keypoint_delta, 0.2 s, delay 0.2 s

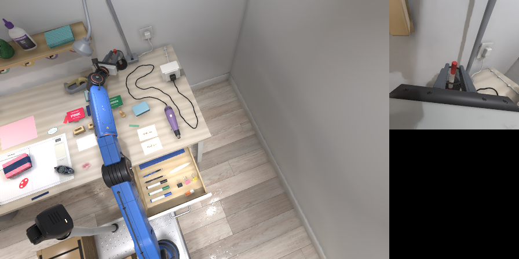R -482 1116 902, 15 30 94, 99 0 -16, 32. Camera 1471, 0 94 35, 100 0 0

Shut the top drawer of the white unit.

R502470427496526490496527491
